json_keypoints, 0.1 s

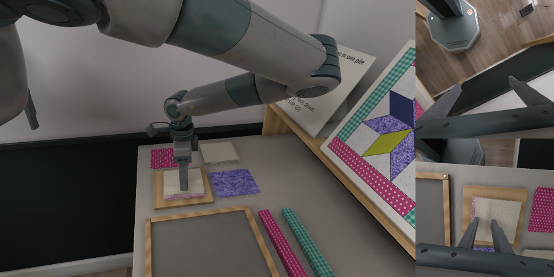R 429 -267 43, 0 0 -100, 97 25 0, 34. L 443 276 193, 0 0 -100, 0 100 0, 128. Base. Camera -222 -438 598, 85 13 -51, 15 -99 1
{"right": {"points": [428.7, -267.0, 163.1, 402.9, -273.5, 43.0, 455.2, -259.7, 43.2]}, "left": {"points": [443.1, 276.5, 313.4, 442.9, 350.4, 193.4, 442.9, 202.4, 193.4]}, "base": [0.0, 0.0, 0.000]}

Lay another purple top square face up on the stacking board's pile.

{"right": {"points": [429.4, -266.1, 177.7, 403.5, -272.6, 57.6, 455.8, -258.9, 57.7]}, "left": {"points": [443.0, 276.6, 313.3, 442.9, 350.6, 193.3, 442.9, 202.6, 193.4]}}
